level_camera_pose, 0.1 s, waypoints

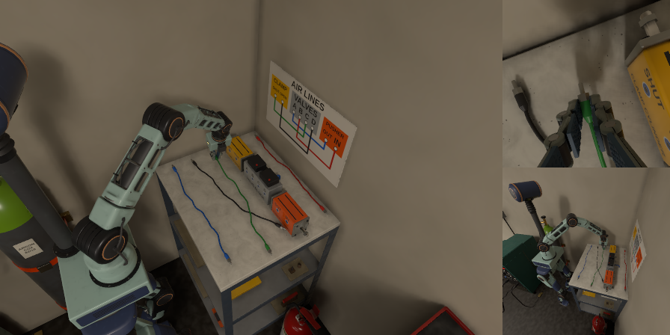R -138 1034 1065, -15 94 31, 90 -1 44, 13. Base. Camera 1947, 2 72 69, 100 -2 0
R465759516485594531590499544013 B500500500

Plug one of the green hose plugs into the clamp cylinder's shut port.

R464752515491594533596499527000
